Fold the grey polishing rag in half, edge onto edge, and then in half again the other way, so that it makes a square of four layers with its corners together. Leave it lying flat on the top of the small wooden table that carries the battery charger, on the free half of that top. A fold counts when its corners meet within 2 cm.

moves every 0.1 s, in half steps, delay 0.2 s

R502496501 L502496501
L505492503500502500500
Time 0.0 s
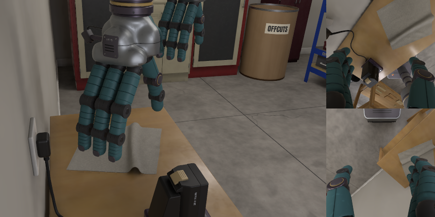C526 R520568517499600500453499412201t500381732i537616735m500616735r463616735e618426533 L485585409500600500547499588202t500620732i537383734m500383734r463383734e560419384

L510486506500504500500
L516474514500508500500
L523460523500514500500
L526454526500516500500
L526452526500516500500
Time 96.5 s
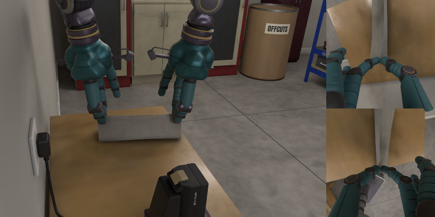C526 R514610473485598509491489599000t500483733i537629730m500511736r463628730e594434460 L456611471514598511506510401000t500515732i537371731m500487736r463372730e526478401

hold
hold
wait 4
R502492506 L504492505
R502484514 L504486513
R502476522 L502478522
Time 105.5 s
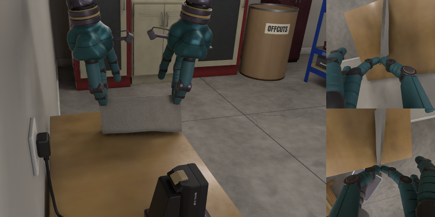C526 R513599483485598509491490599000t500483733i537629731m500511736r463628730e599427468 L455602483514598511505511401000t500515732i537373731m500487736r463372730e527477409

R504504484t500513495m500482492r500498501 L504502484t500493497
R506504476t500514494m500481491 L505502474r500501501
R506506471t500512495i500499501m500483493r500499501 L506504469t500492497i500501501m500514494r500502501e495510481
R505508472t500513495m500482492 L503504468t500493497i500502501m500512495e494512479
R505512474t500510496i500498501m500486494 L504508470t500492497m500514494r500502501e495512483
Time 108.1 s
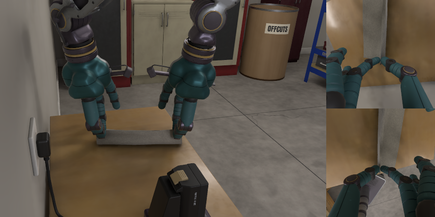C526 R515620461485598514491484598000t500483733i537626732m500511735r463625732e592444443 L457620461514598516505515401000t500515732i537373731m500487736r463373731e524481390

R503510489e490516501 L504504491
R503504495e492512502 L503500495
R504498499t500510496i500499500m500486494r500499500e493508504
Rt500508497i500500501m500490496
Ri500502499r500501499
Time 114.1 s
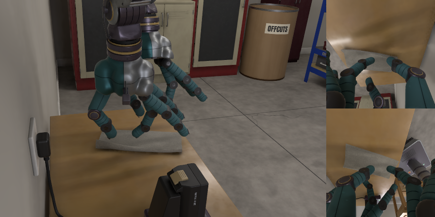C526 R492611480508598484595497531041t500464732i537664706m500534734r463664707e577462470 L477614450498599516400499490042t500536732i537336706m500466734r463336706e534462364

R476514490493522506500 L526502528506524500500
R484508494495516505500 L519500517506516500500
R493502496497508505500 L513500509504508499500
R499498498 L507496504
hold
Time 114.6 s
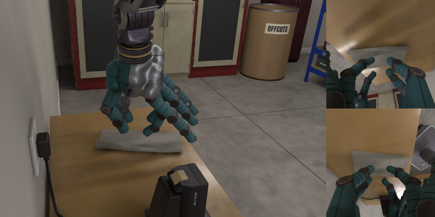C526 R484616477502597478599500511041t500464732i537664706m500534734r463664707e574469473 L483616457500598522401497513042t500536732i537336706m500466734r463336706e533466361

L502496501
hold
hold
R502498501 L502498501
R502514501 L502512499
R502530501 L502526499
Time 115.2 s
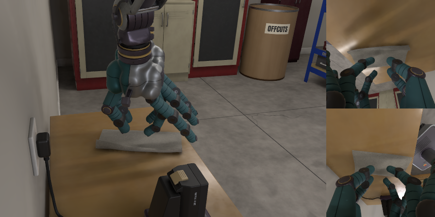C526 R484616477501597478599502511041t500464732i537664706m500534734r463664707e575468473 L484616457501598522401498514042t500536732i537336706m500466734r463336706e532467361

R505536503 L501532498
R503530503502502501500 L503528495499502502500
R503522503 L505522495
R502518501 L505518496
R503514503 L504514499
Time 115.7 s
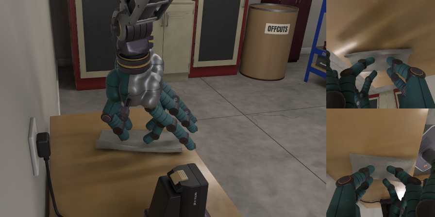C526 R484623477501598478599501511041t500464732i537664706m500534734r463664707e573473474 L484623456501598522401498514042t500536732i537336706m500466734r463336706e531471362

R502512501 L502510501
R502506501 L502506501
R504504501
Rm500500501 L502504499m500499501
hold
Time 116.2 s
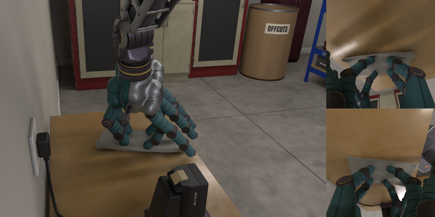C526 R484627477500598479599502510041t500464732i537664706m500534734r463664707e572476474 L484626456501598522401498515041t500536732i537336706m500467734r463336706e530473363

hold
R502506499t500505500m500496500 L502506499t500495500m500503501
R502508499 L502508499
R504508501 Lm500503501
Rt500505500m500496501 Lt500495500m500504501
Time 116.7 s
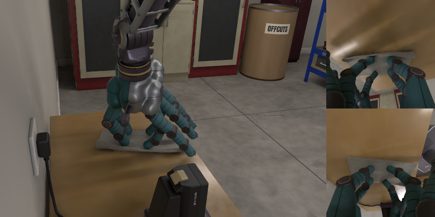C526 R484627477500598479599502510040t500464732i537664706m500533734r463664707e572476474 L484626456501598522401498515040t500536732i537336706m500467734r463336706e530474363

Rt500505500 Lt500495500
Rt500505500m500496501 Lt500495500m500504500
Rt500505500m500496500 Lt500495500m500504500
Rt500505500m500496500 Lt500495500m500504500
Rt500505500m500496500 Lt500495500m500504501
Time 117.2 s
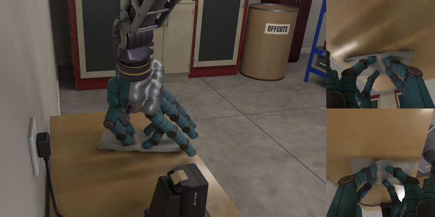C526 R484627477500598479599502510029t500470732i537664706m500528734r463664707e572476474 L484626456501598521401498515031t500529732i537336706m500470734r463336706e530474363

Rt500505500m500496501 Lt500495500
Rt500506500m500496501 Lt500495500m500503501
Rm500496501 Lt500495500m500504501
Rt500506500m500495500 Lt500495500m500504500
Rt500506500m500495500 Lt500495500m500504500
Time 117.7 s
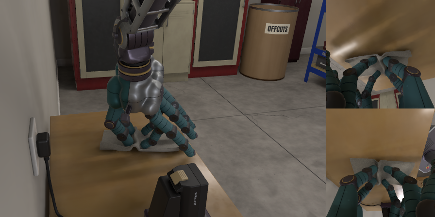C526 R484627477499598479599503510017t500475732i537664706m500521734r463664707e572476474 L484626456500598522401497515019t500523732i537336706m500475734r463336706e530474363

Rt500506499m500495500 Lt500495500m500504501
Rt500506499m500495500 Lt500495500m500504501
Rt500506499m500495500 Lt500494500m500504501
Rt500506500m500495500 Lt500494500m500505500
Rt500505500m500495500 Lt500494500m500505500
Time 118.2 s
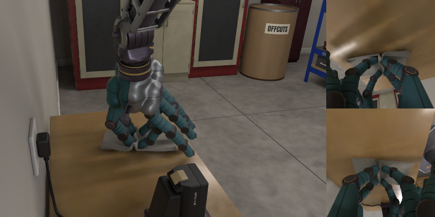C526 R483627477499598479599503510006t500480732i537664706m500514734r463664707e572476474 L483626456500598522401497515009t500519732i537336706m500481734r463336706e530473363

Rt500505500m500495500 Lt500494499m500505500
Rt500506500m500494500 Lt500493499m500506500
Rt500505498i500499501m500495498r500499501 Lt500497499m500502499
Rt500510496i500493506m500488495r500492507 Lt500493497i500502503m500508497r500503502
Rt500514494i500490508m500481491r500490508 Lt500488495i500506505m500514494r500510508
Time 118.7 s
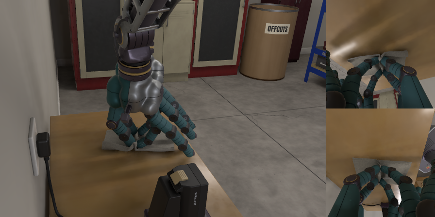C526 R483627477499598479599503510000t500482733i537664706m500511736r463664707e572475474 L483626456499598522401496515001t500515733i537336706m500485735r463336706e530473363

Rt500515494i500490508r500490508 Lt500486494i500510508m500518492r500510508
Ri500490508r500490508 Li500510508r500510508
Ri500490507r500490507 Li500510508r500510507
Ri500489507r500489507 Li500510507m500518493r500511507
Ri500489507r500489507 L510508497i500511507r500511507
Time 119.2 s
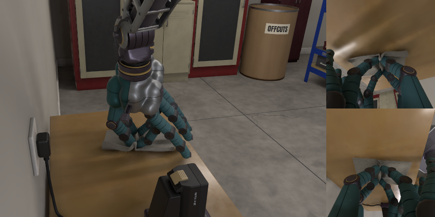C526 R483627477499598479599503510000t500483733i537652716m500510735r463652716e572475474 L483626456499598522401496514000t500514733i537345714m500486735r463346715e530473363

R508504500i500489506r500489506 L510504497i500511507r500511507
R508498500i500489506r500489506 L508496498i500511506r500511506
R508486500i500489506r500490505 L508484498i500511506r500511506
R506474500i500491505r500490505 L504472499i500511506m500517493r500510505
R504464501t500512495i500492504m500484493 L504464499t500490496i500510505m500512495r500509505
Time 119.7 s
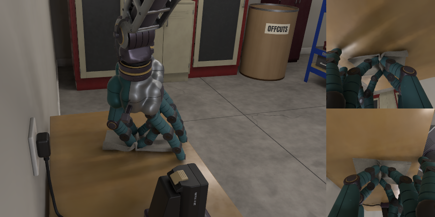C526 R484627477499598479599503510000t500483733i537635727m500510735r463634727e572475474 L483626456500598522401497515000t500514733i537362725m500486735r463364726e530473363

R504466501t500509497m500489496r500495502 L504466499t500492497m500509497
R504476501i500499500m500490496r500499500 L502476501i500502501r500501501
R502484501i500502499r500502499 L501484502
Ri500503499 Li500498499r500498499
R502494501r500503499 Lr500498499
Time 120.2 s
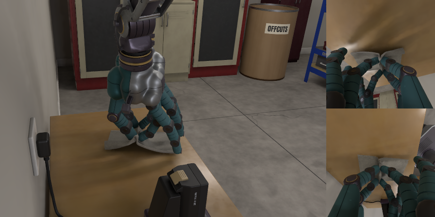C526 R484620477500598479599502510000t500483733i537624732m500510735r463624732e574471473 L484619456500598522401497514001t500514733i537374731m500485735r463375732e532468362

Ri500502499
Rr500502499
Li500499500
hold
hold
Lr500499499
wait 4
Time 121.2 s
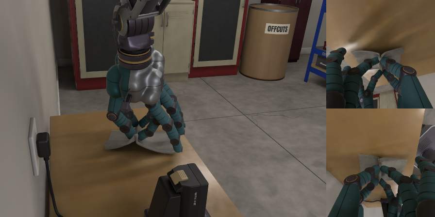C526 R484620477500598479599502510000t500483733i537628730m500510735r463628730e574470473 L484619456501598522401497514001t500514733i537372731m500485735r463372730e532468362

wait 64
R501490502501500502500 L501490502
R496480501501500504500 L498480501499500502500
R492466500500500506500 L492466500500500506500
R488454501500500508500 L487454499500500508500e509480495
R482444501501500510500 L482446501501500510500e511476495
R473440501501500512500 L473440501499500513500e512472499
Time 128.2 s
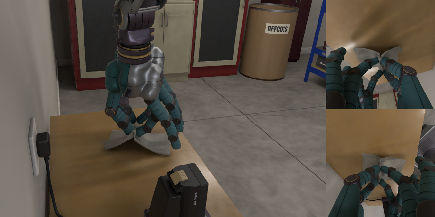C526 R482615477497598479599505510000t500483733i537628730m500510735r463628730e575467473 L482614456498598521401495514001t500514733i537372731m500485735r463372730e533465362

R465444501499500513500 L465442501499500513500e509474504
R457450504499500513500 L457448502499500513500
R447456502500500515500i500499500m500489496r500499500 L447456502500500515500m500510496
R440460502500500516500m500490496 L440462502500500515500
R446466500500500515500m500489496 L444466501500500515500i500501500r500501501
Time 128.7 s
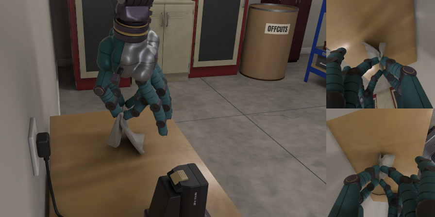C526 R472602478486597479598516510000t500483733i537628730m500510735r463628730e578459473 L472601456487597521402483514001t500514733i537372731m500485735r463372730e537456361

R455472502500500515500t500510496i500499501m500487495r500499501 L455470502500500515500
R469480502t500511496i500498501m500486494r500498501 L469478502t500490497i500502501m500512496r500502501
R482484501500500508500t500512495m500484493 L482484501500498508500t500489496i500502501m500513495r500503501
R492490500t500511496i500498501m500486494r500498501 Lt500490496i500503501m500512495r500503501
Rt500508497m500490496 L500494500t500492496i500502501m500510496
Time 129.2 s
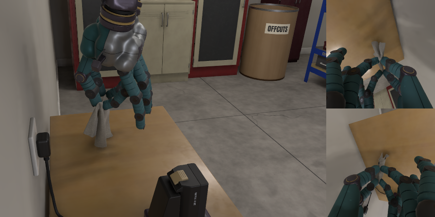C526 R459595478477595480596525511000t500483733i537626731m500510735r463626731e577460475 L459594456478595521404474514001t500514733i537373731m500485735r463373731e538453363

Lt500492497m500510497
Ri500502499r500502499 Li500498499r500498499
Li500497499
Ri500503499r500503499 Lr500497499
Li500498499
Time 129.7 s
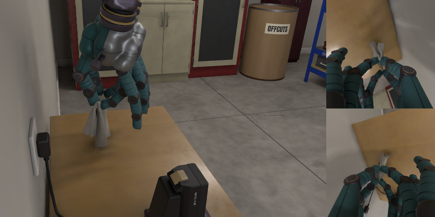C526 R458595478475595480596527511000t500483733i537626731m500510735r463626732e578460475 L458594456475595521405472514001t500514733i537375732m500485735r463375731e538452364

hold
hold
hold
hold
hold
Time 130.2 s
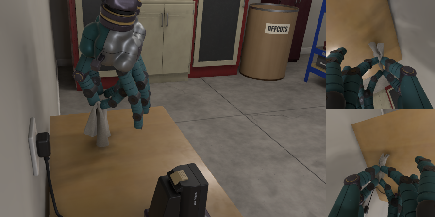C526 R458595478475595480596527511000t500483733i537628731m500510735r463628731e578460475 L458594456475595521405472514001t500514733i537372731m500485735r463372731e538452364

hold
hold
hold
hold
hold
